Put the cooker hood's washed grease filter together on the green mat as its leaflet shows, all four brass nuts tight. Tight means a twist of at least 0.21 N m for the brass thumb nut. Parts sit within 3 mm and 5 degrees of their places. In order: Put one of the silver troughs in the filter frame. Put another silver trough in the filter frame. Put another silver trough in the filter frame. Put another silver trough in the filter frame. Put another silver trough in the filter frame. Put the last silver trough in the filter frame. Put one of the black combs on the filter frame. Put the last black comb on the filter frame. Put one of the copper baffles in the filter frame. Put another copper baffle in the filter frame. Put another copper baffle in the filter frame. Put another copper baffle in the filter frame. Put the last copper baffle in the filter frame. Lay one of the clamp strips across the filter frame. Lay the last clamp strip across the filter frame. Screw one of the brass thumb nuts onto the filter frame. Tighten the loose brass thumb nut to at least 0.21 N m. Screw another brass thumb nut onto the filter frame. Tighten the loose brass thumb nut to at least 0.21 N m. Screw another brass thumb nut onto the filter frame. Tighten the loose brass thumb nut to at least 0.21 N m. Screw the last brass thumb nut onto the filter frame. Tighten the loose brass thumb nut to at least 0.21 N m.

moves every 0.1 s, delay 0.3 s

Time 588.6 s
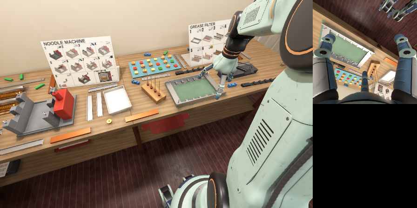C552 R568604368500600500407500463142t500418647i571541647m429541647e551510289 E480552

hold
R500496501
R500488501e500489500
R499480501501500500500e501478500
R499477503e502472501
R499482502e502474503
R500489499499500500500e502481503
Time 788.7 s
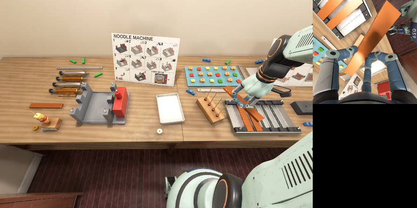C557 R593618336502600500413501451022t500472646i505514640m495514640e563506271 E500557

R555530510501513498500
R555531510501513498500
R554533509500513499500
R550534508500512499500
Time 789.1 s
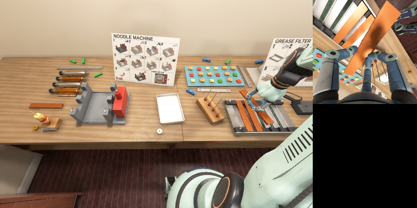C557 R620632341502600500405502470022t500472646i505514640m495514640e577514284 E500557

R544536507501511498500
R532535505501509498500
R515532503501506499500
R504524502501504499500
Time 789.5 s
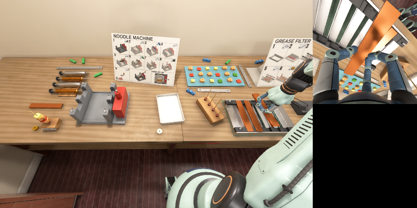C557 R642646345503600499401503489022t500472646i505514640m495514640e593526295 E500557

hold
R500502500
R500500500
hold
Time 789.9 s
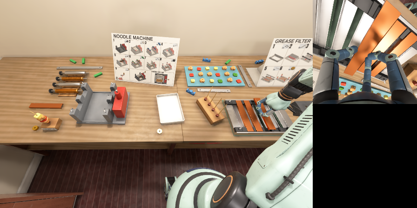C557 R648657346504600500400504497022t500472646i505514640m495514640e601536300 E500557

R500500501500500498500
R500500501499499494500
R500501501498499491500
R500501501498500490500
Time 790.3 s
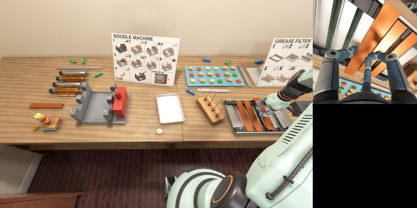C557 R648657346504600500400504497022t500472646i505514640m495514640e601536300 E500557

R500501501499500492500
hold
hold
hold
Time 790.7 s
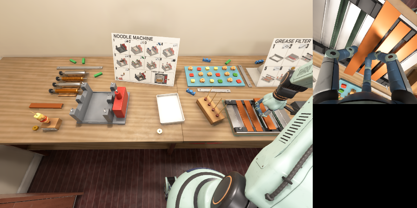C557 R649658347517599498402517496022t500472646i505514640m495514640e598535301 E500557

R500501500501499501500
R499504500
R499510500501500501500
R499514500
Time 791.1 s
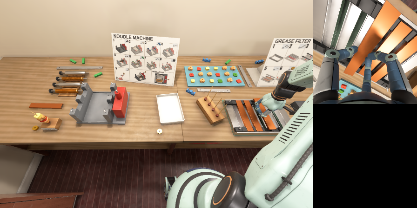C557 R649658347518598499402518496022t500472646i505514640m495514640e597534302 E500557

R500512499
R500508500
R500505500
R500504500
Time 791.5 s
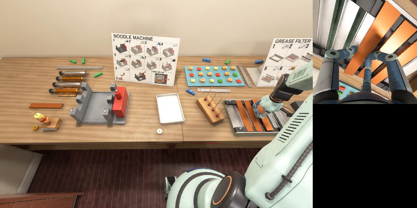C557 R648662347517599500402517496022t500472646i505514640m495514640e598536302 E500557

hold
hold
R500501500t500520492i489489492m512489491
R500500500t500499500i499500500m501500500
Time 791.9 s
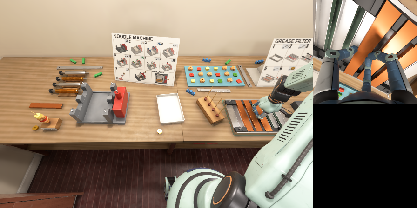C557 R648664347517599500402517496022t500472646i505514640m495514640e599538303 E500557

Rt500498500i502501500m498501500
R500500500t500496500i503502500m497502500
R500499500t500494500i511503503m488504503
R500497500t500494500i515503505m482506505
R500493500t500498500i516502505m479507506
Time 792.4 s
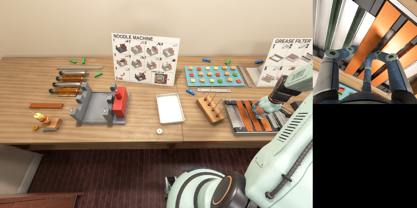C557 R648664347517599500402517496025t500470647i506515640m494514641e599537303 E500557

R500488500t500502500i513501504m479505505
R500477500i508500502m483502503
R500468500i504499501m491499501
R500469499m503497499
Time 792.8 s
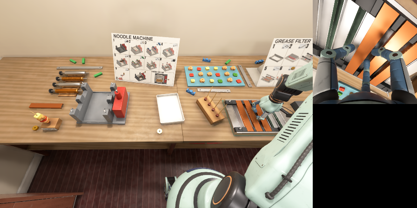C557 R648663347517599500402517496041t500464647i518517644m482517644e599536303 E500557

R500476500m507497499
R500488500i501500500m507498499
Rm504499500
R500500500
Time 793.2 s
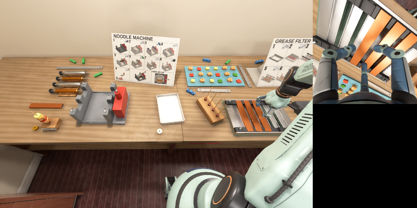C557 R648650347517598500402517496055t500467647i528516647m464519647e595530298 E500557

hold
R498499500t500496500i504502500m497502500
R489492500500497501500
R478483500499493501500
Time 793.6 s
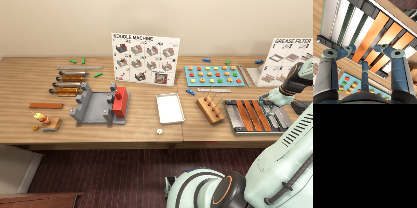C557 R648647347517599500402517496051t500467647i529516647m471517647e594529297 E500557

R465472499498489501500
R456466498498487501500
R453464498498486502500
R452464499497485503500
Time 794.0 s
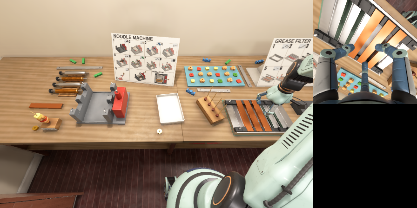C557 R641642346516599500402516489058t500463647i532518647m468518647e591526295 E500557

R450466499497485503500
R449469498498486502500
R447471498498486502500
R447474499498486503500
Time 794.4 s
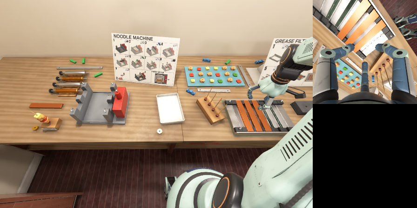C557 R621627345514599500406514468058t500463647i532519647m468519647e577515286 E500557

R445477499498485503500
R443481499497485503500
R441485499498485503500
R441489499498485503500
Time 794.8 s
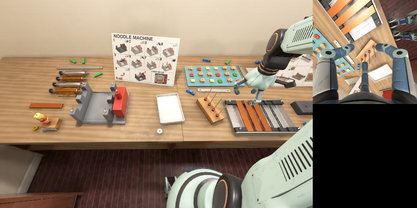C557 R598615344512599501415511448058t500463647i532519647m468519647e565508276 E500557

R441492498498485503500
R441496499498486503500
R440499499499486503500
R440502499499486503500
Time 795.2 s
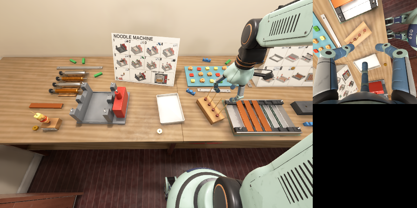C557 R573609343510600500429507430058t500463647i532519647m468519647e557505267 E500557

R439503498499485503500
R439504499499485503500
R438506499499485503500
R438507499499485503500
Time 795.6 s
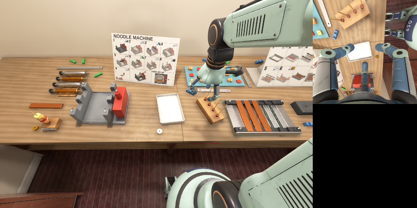C557 R548608341507600500445504417058t500463647i532519647m468519647e553504265 E500557

R440508499499486503500
R441508499499486503500
R441510499500485503500
R441511499500485503500
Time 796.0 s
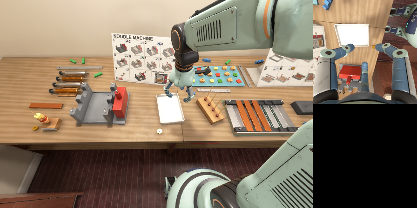C557 R521611340505600500465502406058t500463647i532518647m468519647e548506269 E500557

R443511499500486503500
R448510499500488503500
R459508499500490502500
R470506499500493502500
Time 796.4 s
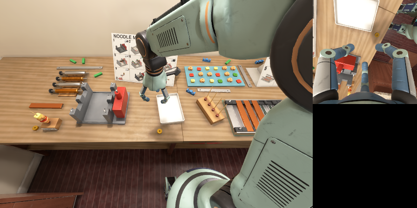C557 R496615338503600500486501401058t500463647i532519647m468519647e539509275 E500557

R483504500500496502500
hold
hold
hold
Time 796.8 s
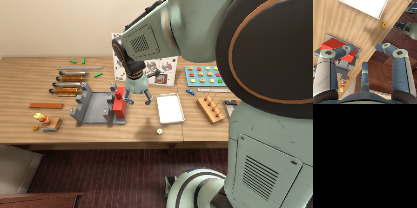C557 R480618337501600500499500400058t500463647i532519647m468519647e531512280 E500557

B501502500
B503508500
B505516500
B507523501
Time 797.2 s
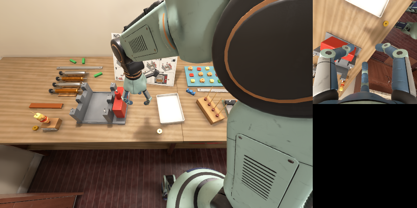C557 R480618337500600500500500400058t500463647i532519647m468519647e530513280 E500557

B509527501
B510530501
B510530501
B509528501
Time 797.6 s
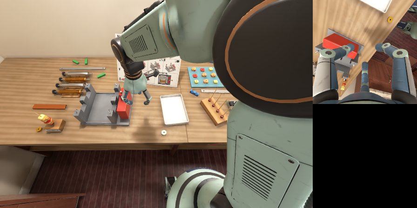C557 R480618337500600500500500400058t500463647i532519647m468519647e532513280 E500557

B507524501
B505517500
B503508500
R503499500500500500500 B501503500
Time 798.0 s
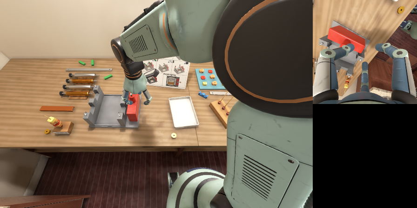C557 R480618337500600500500500400058t500463647i532518647m468519647e532513280 E500557

B502504500
B504510500
B507517500
B509522500
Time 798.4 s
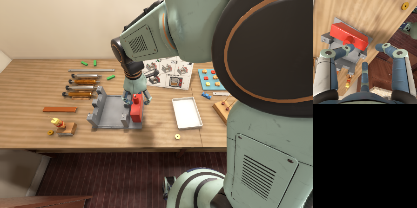C557 R480618337500600500500500400058t500463647i532519647m468519647e530513280 E500557

B511526500
B512529500
B513533500
R498500500 B514534500
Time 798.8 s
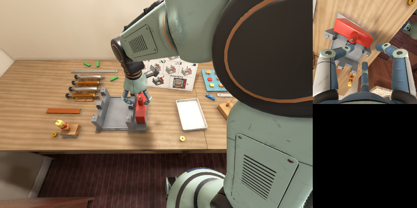C557 R480618337500600500500500400058t500463647i532519647m468519647e531513280 E500557

B515536500
R500500500 B515537501
B514536501
B514534500
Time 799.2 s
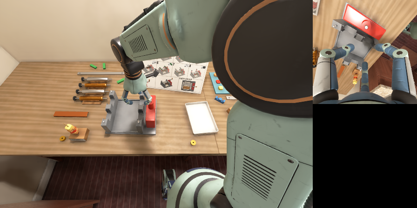C557 R480618337500600500500500400058t500463647i532519647m468519647e532513280 E500557

B513531500
B512529500
B511527500
B509522500
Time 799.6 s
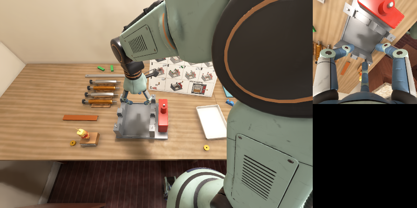C557 R480618337500600500500500400058t500463647i532519647m468519647e532513280 E500557

B507517500
B505512500
B503506500
hold
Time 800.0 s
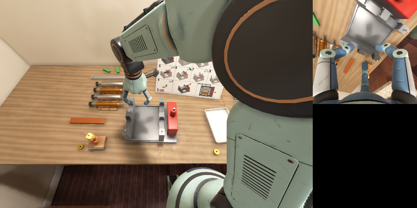C557 R480618337500600500500500400058t500463647i532519647m468519647e532513280 E500557

hold
hold
hold
hold
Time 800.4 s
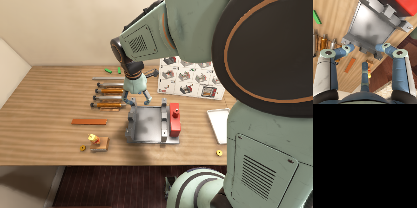C557 R480618337500600500500500400058t500463647i532519647m468519647e530513280 E500557

R488505500
R475511499
R461518498
R452521498
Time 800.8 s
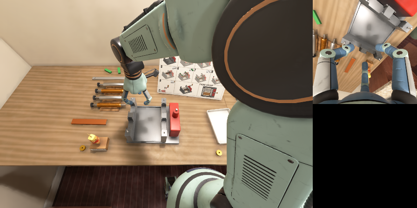C557 R479618337500600500500500400058t500463647i532519647m468519647e530513280 E500557

R448522498
R447522498
R448522498
R448521498
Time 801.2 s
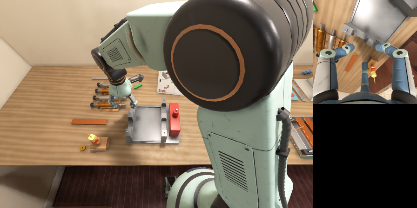C557 R464625336501600500500500400058t500463647i532519647m468519647e520519285 E500557

R447520498
R446520498
R446519498
R447518498
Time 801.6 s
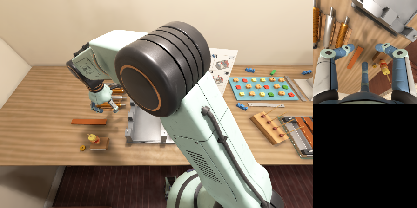C557 R442634335501600500500500400058t500463647i532519647m468519647e504531290 E500557

R450519498
R458520499
R475522500
R492522500
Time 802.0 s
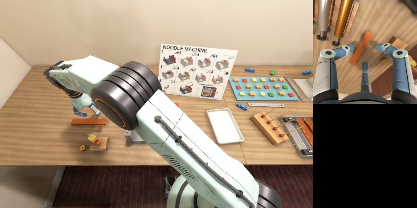C557 R416643333501600500500500400058t500463647i532519647m468519647e488549291 E500557

R500514501
hold
R500500500
hold
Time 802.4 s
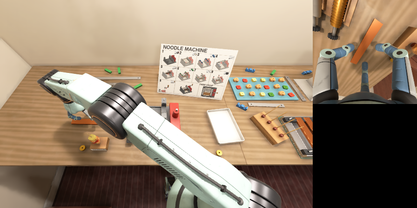C557 R407652333500600500500500400058t500463647i532519647m468519647e480565292 E500557

R499502499
R493511496
R487522492500499500500
R487527491
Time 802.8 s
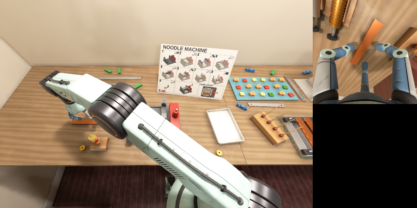C557 R407653333500600500500500400058t500463647i532519647m468519647e480565292 E500557

R490526494
R495522497
R499519499
R500514500
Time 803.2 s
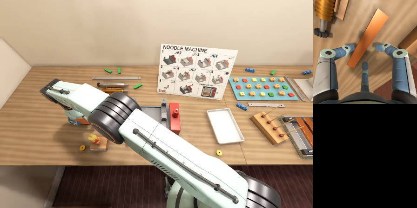C557 R403662330500600500501500400058t500463647i532519647m468519647e477572291 E500557

R500511500
R500506500
hold
hold
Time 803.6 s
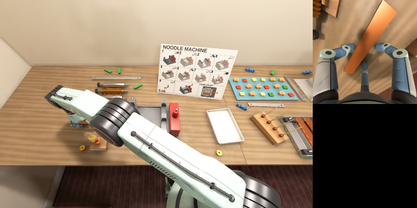C557 R402669329500600500501500400058t500463647i532519647m468519647e475578291 E500557

Rt500512500i490494500m510494500
R500502500
Ri489494500m510494500
Rt500496500i501500500m510494500
Rt500515494i485490493m515490493
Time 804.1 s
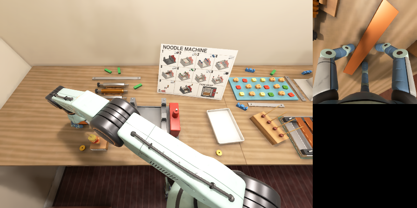C557 R401670329500600500501500400058t500463647i532518646m468519646e475579291 E500557

Rt500530486i470482481m528482481
Rt500539478i462477470m535478469
Rt500538478i474478478m525478477
R501501499t500538479i480479481m520479481
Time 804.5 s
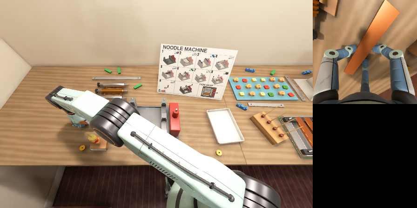C557 R401670329500600500501500400038t500469647i523514646m480513647e475579291 E500557

R501499499
R500495500m520478480
R500490500i479478479
R500483500
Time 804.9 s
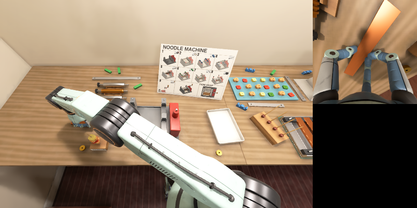C557 R401670329500600500501500400022t500472646i506513639m494513639e475579291 E500557

R500474500
R500468500
R500467500
R500474500
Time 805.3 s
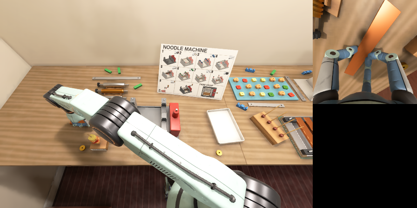C557 R402666329500600500501500400022t500472646i506514640m495514640e475576291 E500557

R500488500
hold
R500500500
hold
